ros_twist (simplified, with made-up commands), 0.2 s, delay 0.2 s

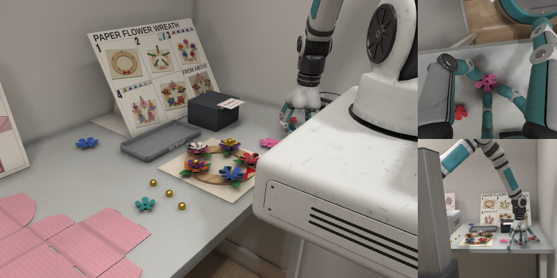R 346 -393 10, 0 0 -100, 88 48 0, 33, tips 0 -26 133, 98 -32 141, 14 19 133, -14 19 133, -104 -33 137. Base. Camera 16 496 442, 53 -72 -45, -80 -60 3

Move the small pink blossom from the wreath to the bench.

twist: {linear: {x: 0.000, y: 0.000, z: 0.000}, angular: {x: 0.00, y: 0.00, z: 0.00}}
gripper: {position: 0.035}
thumb: {thumb_x: 0.000, thumb_y: -0.012, thumb_z: 0.004}
index: {index_x: 0.000, index_y: 0.000, index_z: 0.000}
middle: {middle_x: 0.011, middle_y: 0.013, middle_z: 0.003}
ring: {ring_x: -0.010, ring_y: 0.010, ring_z: 0.004}
little: {little_x: 0.000, little_y: 0.000, little_z: 0.000}
cmd_vel: {linear: {x: 0.000, y: 0.000}, angular: {z: 0.00}}
